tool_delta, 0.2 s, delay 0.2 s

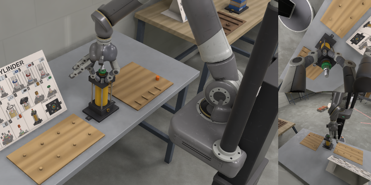R -72 882 1212, 0 100 0, -100 0 8, 19, tips 0 -22 176, 30 125 157, 0 20 178, -30 125 157. Base. Camera 1101, 6 62 79, 100 -10 0

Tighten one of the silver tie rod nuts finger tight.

R500500500500500500489t500505500i500500500m500495500r500501500
